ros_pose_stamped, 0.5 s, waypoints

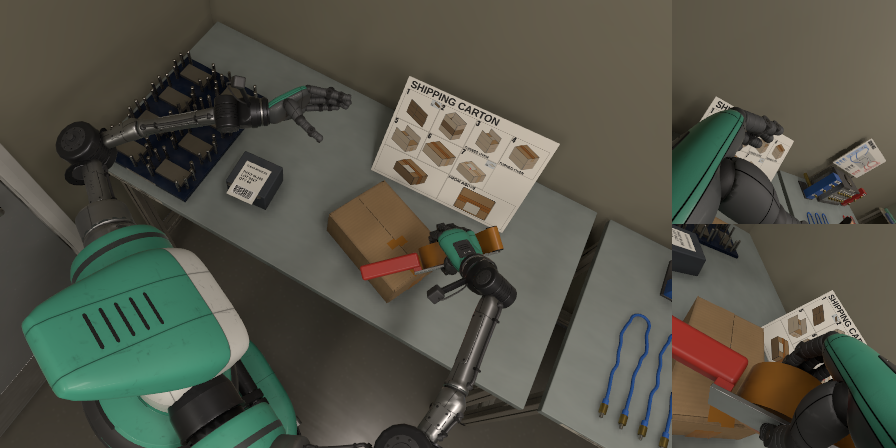R 621 -113 1096, 12 14 -98, 30 94 17, 48, tips 15 15 124, 21 78 126, 4 79 125, -12 77 122, -27 76 109. L 557 231 1242, 43 -91 -1, -91 -43 -1, 96, tips 15 12 123, 21 -106 124, 4 -106 125, -12 -107 121, -28 -105 102. Base. Camera 133 -267 2122, 30 30 -91, 82 -57 8
right_pose: {position: {x: 0.6207, y: -0.1131, z: 1.0957}, orientation: {x: 0.159, y: 0.983, z: 0.079, w: 0.048}}
right_gripper: {position: 0.0483}
right_thumb: {thumb_x: 0.0148, thumb_y: 0.0149, thumb_z: 0.1243}
right_index: {index_x: 0.0212, index_y: 0.0778, index_z: 0.1255}
right_middle: {middle_x: 0.0037, middle_y: 0.0786, middle_z: 0.1252}
right_ring: {ring_x: -0.0123, ring_y: 0.0769, ring_z: 0.1217}
right_little: {little_x: -0.0273, little_y: 0.0758, little_z: 0.1093}
left_pose: {position: {x: 0.5572, y: 0.2308, z: 1.2419}, orientation: {x: 0.598, y: -0.383, z: 0.595, w: 0.375}}
left_gripper: {position: 0.0960}
left_thumb: {thumb_x: 0.0155, thumb_y: 0.0120, thumb_z: 0.1227}
left_index: {index_x: 0.0209, index_y: -0.1060, index_z: 0.1241}
left_middle: {middle_x: 0.0037, middle_y: -0.1065, middle_z: 0.1252}
left_ring: {ring_x: -0.0124, ring_y: -0.1066, ring_z: 0.1213}
left_little: {little_x: -0.0285, little_y: -0.1047, little_z: 0.1019}
base: {forward: 0.0000, left: 0.0000, turn_left: 0.000}

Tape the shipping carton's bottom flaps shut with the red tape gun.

right_pose: {position: {x: 0.6220, y: -0.1007, z: 1.0974}, orientation: {x: 0.143, y: 0.985, z: 0.082, w: 0.045}}
right_gripper: {position: 0.0336}
right_thumb: {thumb_x: 0.0164, thumb_y: 0.0469, thumb_z: 0.1163}
right_index: {index_x: 0.0210, index_y: 0.0589, index_z: 0.1216}
right_middle: {middle_x: 0.0040, middle_y: 0.0728, middle_z: 0.1238}
right_ring: {ring_x: -0.0120, ring_y: 0.0740, ring_z: 0.1214}
right_little: {little_x: -0.0269, little_y: 0.0741, little_z: 0.1093}
left_pose: {position: {x: 0.5563, y: 0.2306, z: 1.2425}, orientation: {x: 0.598, y: -0.384, z: 0.596, w: 0.375}}
left_thumb: {thumb_x: 0.0157, thumb_y: 0.0113, thumb_z: 0.1235}
left_index: {index_x: 0.0209, index_y: -0.1059, index_z: 0.1242}
left_middle: {middle_x: 0.0035, middle_y: -0.1064, middle_z: 0.1248}
left_ring: {ring_x: -0.0126, ring_y: -0.1065, ring_z: 0.1212}
